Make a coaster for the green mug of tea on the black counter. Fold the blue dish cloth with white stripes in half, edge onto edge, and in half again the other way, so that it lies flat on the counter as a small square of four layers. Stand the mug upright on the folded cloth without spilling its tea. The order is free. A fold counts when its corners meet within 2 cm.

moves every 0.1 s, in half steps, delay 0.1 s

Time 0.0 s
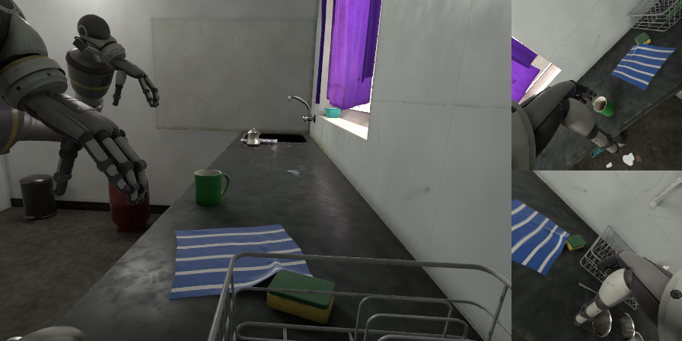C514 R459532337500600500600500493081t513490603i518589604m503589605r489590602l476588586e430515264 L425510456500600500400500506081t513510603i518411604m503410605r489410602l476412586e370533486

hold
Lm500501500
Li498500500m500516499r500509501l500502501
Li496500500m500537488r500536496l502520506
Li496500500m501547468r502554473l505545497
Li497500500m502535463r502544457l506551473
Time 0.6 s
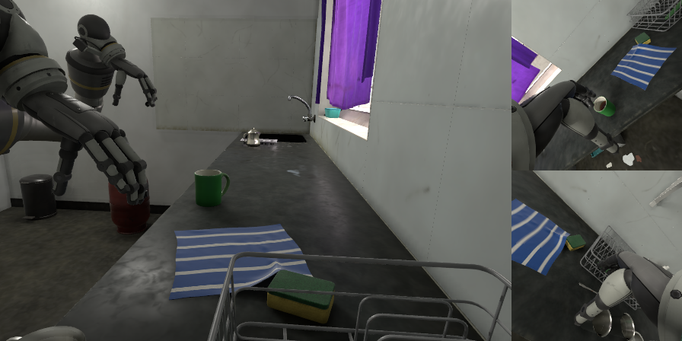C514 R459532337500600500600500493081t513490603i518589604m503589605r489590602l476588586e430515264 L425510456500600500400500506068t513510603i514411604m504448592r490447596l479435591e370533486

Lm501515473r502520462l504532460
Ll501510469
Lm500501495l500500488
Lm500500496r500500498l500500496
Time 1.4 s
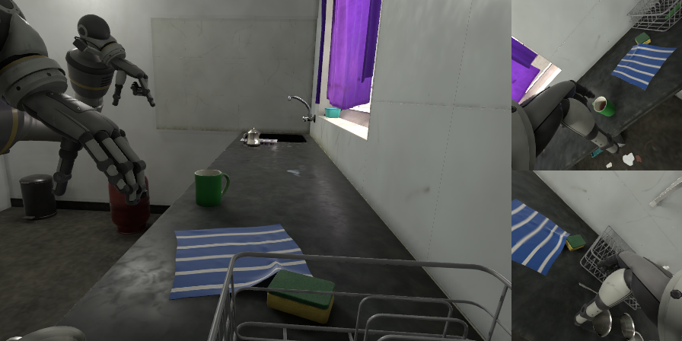C514 R459532337500600500600500493078t513490603i516589604m503571603r489576603l477582589e430515264 L425510456500600500400500506061t513511603i513411604m505463562r492466556l482468550e370533486

Ri497500500m502465463r502457456l506449473
Rm501485473l503468461
Rr501497482l501490471
Rm500499495l500500486
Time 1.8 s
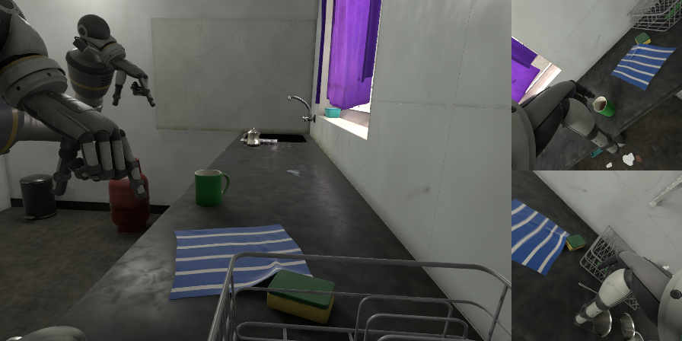C514 R459532337500600500600500493061t513489603i513589604m505537566r491533560l481532555e430515264 L425510456500600500400500506061t513511603i513411604m505463562r492466556l482468550e370533486

Rm500500496r500501496
R511502509500496500500t500503501i500497501r500501496e501494503 L517512491500496500500t500496501i500503501e492494502
R529508522500490500500t500504501i500496501l501501499e505484508 L542528476500490500500i500504501e488486504
R543514533500486500500t500513503i500488503m501500498r500500497l501501498e510486515 L564544464500486500500t500486503i500514503m500500498r500500498l501499498
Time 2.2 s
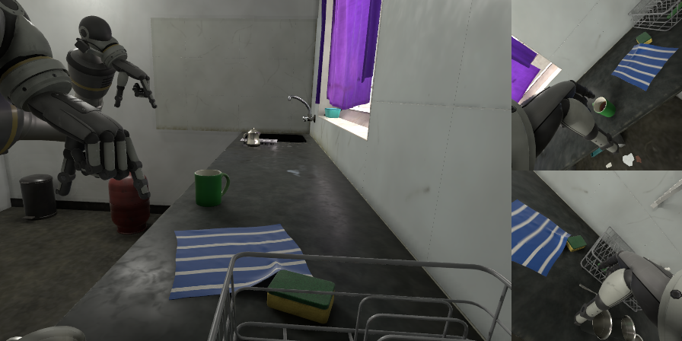C514 R461532340500600500600500497058t513492604i513586605m505537562r492534556l482532551e430514265 L429513454500600500400500503057t513508604i513414605m505463562r492466556l482468550e368531487

R550518537500484500500t500501500i500495500m501500500r500500499l500500499 L575556457500484500500t500495501i500505501m501500500r500500499l500499500
R552520541500482500500t500502500i500496500m500500501r500500501 L578560456500482500500t500496500i500504500r500500501
R551524540500484500500t500502499i500499499r500500501l500500501 L578560456499482497500t500499499i500501499m500500501r500500501l500500501
R552526538501484498500t500507500i500496500 L579562454499484497500t500496499
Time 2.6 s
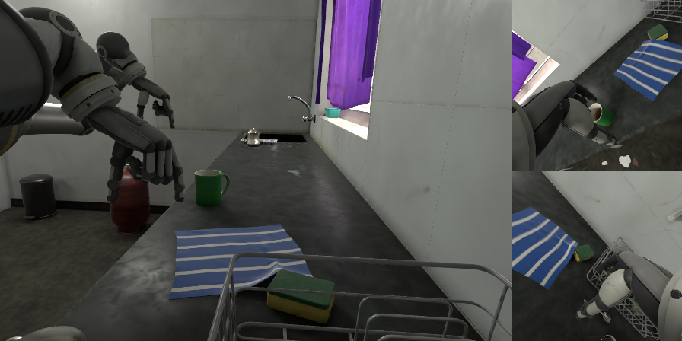C514 R472537348500600499600500509049t513497605i513579605m505537562r492534555l482533550e434515271 L446526445499600500400499490046t513501605i513422606m506463562r492466556l482467550e371523488

R552530538501486498500t500504500i500495500 L579564454500486500500t500497500i500503500
R550530537501488498500t500505500i500495500 L578564456500488500500t500495500i500504500
R549532539500490500500t500504500i500495500 L577566458499490497500t500496500i500505500
R549536539500492500500t500507500i500495500 L575568457499492497500t500493500i500507500
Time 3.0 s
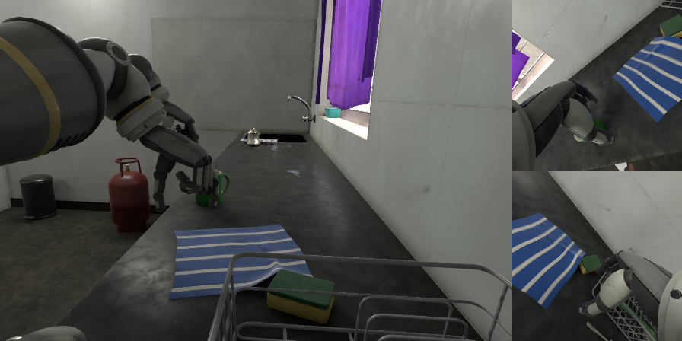C514 R483543357500600499598500519039t513504605i513573605m505537563r492534555l482533550e437518279 L462540435499600501402499481038t513495605i513426606m505463562r492466556l482467550e382504486

R549542539t500509500i500495500 L575570457t500492500i500504500e582432465
R547552538501498498500t500503500i500495500e508514526 L574572458498496499500t500498500i500504500e587452457
R547562538t500502500e509530543 L573574460498498499500t500498500i500504500e590470451
R545568534t500503500e504540547 L570572461i500502500
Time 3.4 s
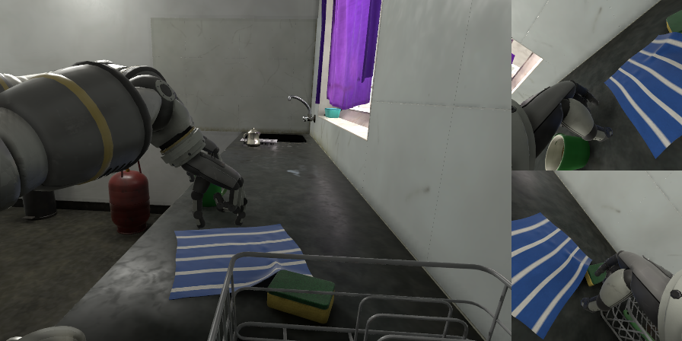C514 R494554365500600500598500521030t513509605i513567605m505537563r492534555l482533550e439522288 L478555426499600500402499479030t513490605i513432606m505463562r492466556l482467550e401493477

R541580532t500507499i500493499m500500499r500500499l500500499 L568576461t500490499i500510499m500500499r500500499l500500499
R537574524t501517497i501483497m500500497r500500497l500500498 L557566467t499500500i500501500m500500501r500500499l501500500
R528558519t499500500i500501500m500499500r500500501l500499500 L544550477t500499500i500502500r500499500
R516532512m500500501r500500501l500500501 L526528488t500502500i500497500m500500501r500500501
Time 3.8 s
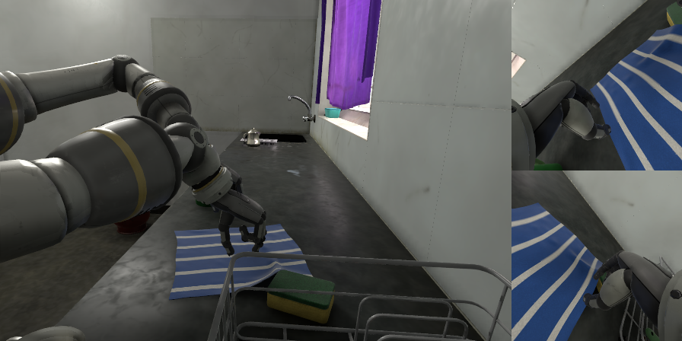C514 R502570371500600499598500521014t513521603i514556604m505537561r492534554l482533549e440530297 L491570420499600500402499479025t513487605i513436605m505463562r492466555l482467550e417493467

Rt499492501 L510510495
R500502500
hold
R500502500
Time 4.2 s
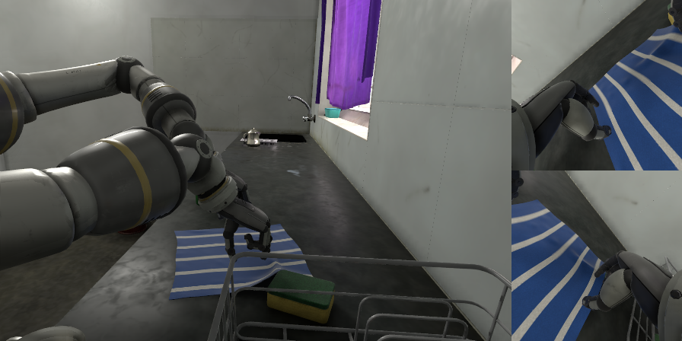C514 R503571372500600500598500521026t512513604i513566605m505537562r492534555l482533550e440530298 L492571419499600500402499479025t513487604i513435605m505463563r492466556l483467550e418493465

R499510502 L499510502
R497524501 L496526502
R497534501 L498538503
R500536500 L498538503
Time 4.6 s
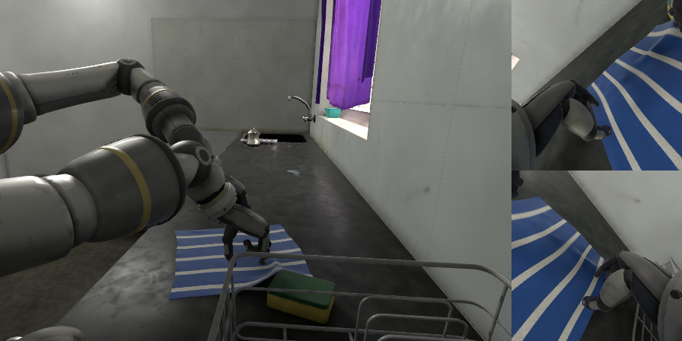C514 R502576372500600500598500521026t512513604i513566605m505537562r492534555l482533550e439533298 L492576419500600500402499479026t513487604i513435605m505463563r492466556l483467550e419495465

R499530502 L499530502
R499522502 L500520500
R502514501 L500514500
R500510500 L500510500
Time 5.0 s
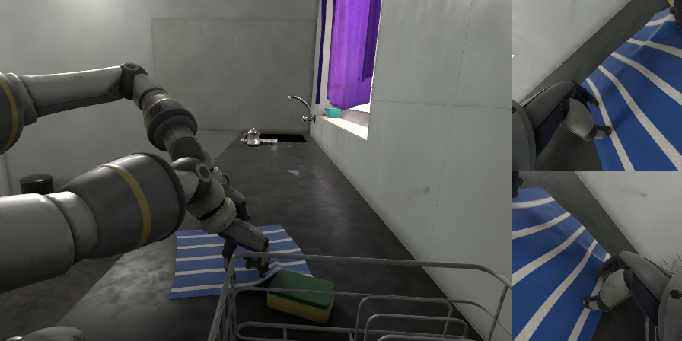C514 R502581372500600500598500521026t512513604i513566605m505537562r492534555l482533550e439535299 L492581420500600500402500479026t513487604i513435605m505463563r492466556l483467550e421497465

R500506500 L497508501
R500506500
Rt501500500 Li499499500
Rt501503500i500498500 Lt500498500i500502500
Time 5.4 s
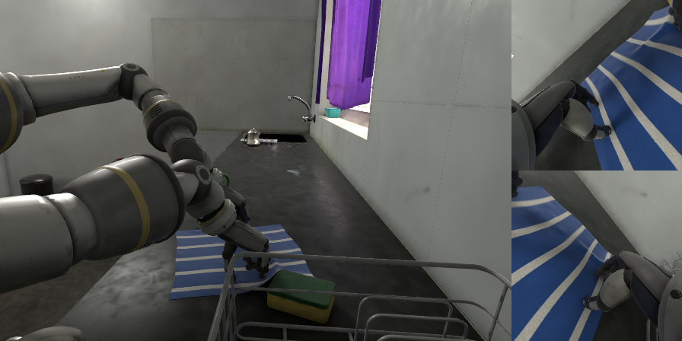C514 R502581372501600500598499521026t512513604i513566605m505537562r492534555l482533550e439535299 L491581419500600500402500479025t513486604i513434605m505463563r492466556l483467550e421497465

Ri500497500 Lt500497500r500500499
Rt501509499i500492499m500500498r500500499l500500499 Lt501491499i501508499m500500498r500500498l500500499
Rt501515498i501486498m500500497r500500497l501500498 Lt501486498i501514498m500500497r500500497l500500498
Rt501516497i501486497 Lt501484497i501515497
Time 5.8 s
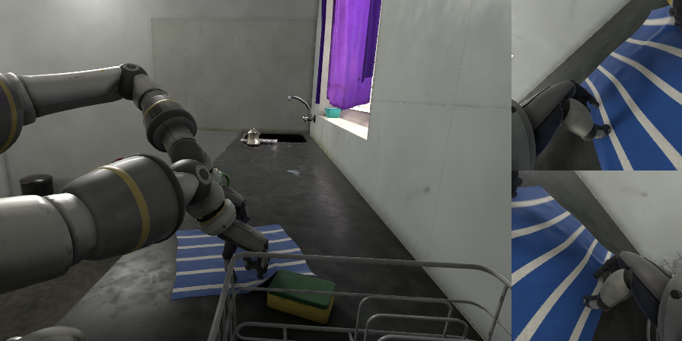C514 R502581372500600500598500521015t513520604i513559604m505537561r492534554l482533549e439535299 L491581419500600500402500479016t513480604i513441604m505463561r492466554l482467549e421498465

Rt501513497i501488497m500500497l501500498 Lt501487498i501511498m500500497r500500497l500500498
Rt501509498i501492498r500500498l501500498 Lt501491498i501508498l500500498
Rm500500497r500500498 Lt501494499m500500497r500500498
Rt500505500i500496500r500500498l500500498 Lt500495499i500505499r500500498l501500498
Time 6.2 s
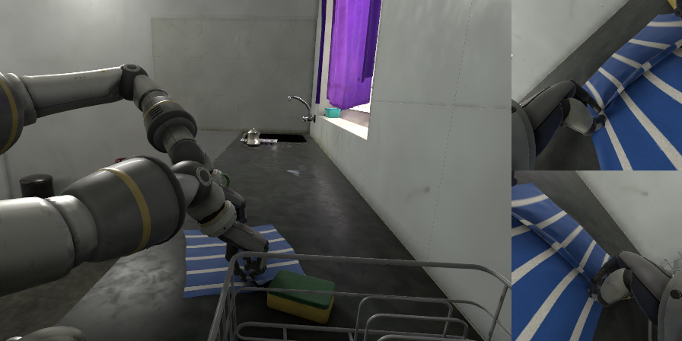C514 R502581372500600500598500521000t514533601i514547602m505537557r492534552l483533547e439535299 L491581420500600500402500479000t514467601i514452602m505463558r492466551l482467547e421498465

Ri500496499m500500497r500500498l500500498 Lt500495499i500505499m500500497r500500498
Rt500505499i500495499r500500498 Lt500495499r500500498l500499498
Rt501506498i501494498m500500498r500500498l500500498 Lt500494499i501506499m500500498r500499498l500500498
Ri501493498m500501498 Lm500499498l500500498
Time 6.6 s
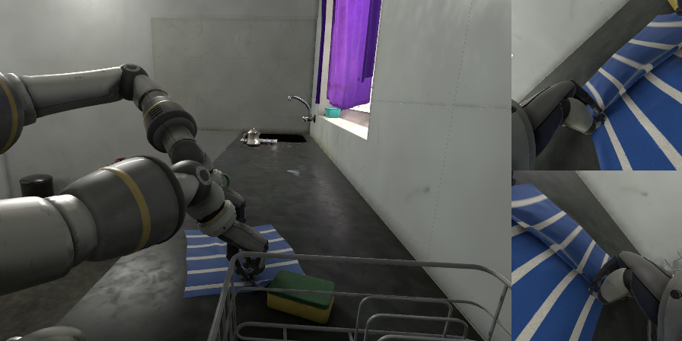C514 R502581372501600500598500521000t513534602i514546603m505537554r492534549l482533545e439535299 L491581419500600500402500479000t514466602i514453603m505463555r492466549l482466544e421498465

Rt500507498r500501498l500501499 Lt500493498i501507498l500499499
Ri501493498l500501499 Lt500492497i501508497r500499499
R501500498t500508498 L501502503m500500499
R501492498t501508497i502492497r499501499l500501499 L501496503l500499499
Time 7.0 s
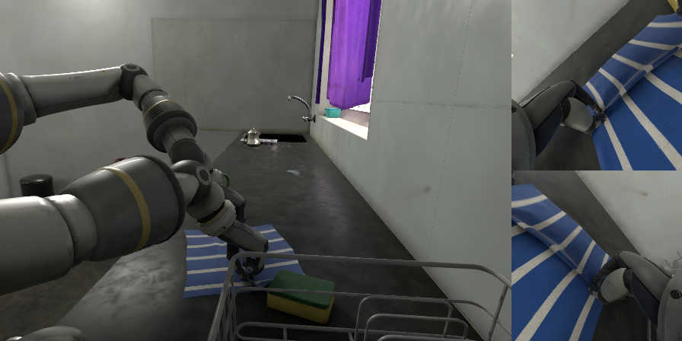C514 R502581372500600500598500521000t513534602i514546603m505538553r492534548l482534543e439535299 L491581420500600500402500479000t514466602i514453603m505462553r492465548l482465543e421498465

R503478499500498500500t501509497 L498480503500498500500r499499499
R503460502500496500500i501491497r499501500 L495460504500496500500
R507438504500494500500r500501500 L495442504500494500500
R509428508500492500500 L494432506500492500500
